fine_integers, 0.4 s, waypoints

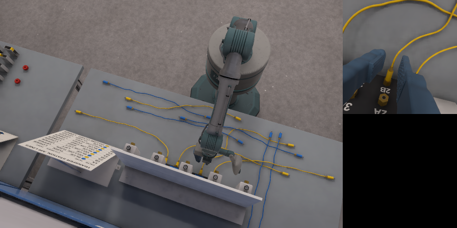R 638 217 73, 8 3 -100, -32 95 0, 26. Base. Camera 946 328 1437, -27 -26 -93, -60 80 -5
63839,21684,7324,-4914,30189,242,2556,0,0,0

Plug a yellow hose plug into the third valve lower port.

57775,21080,9122,-8554,29759,1104,2555,25,55,1
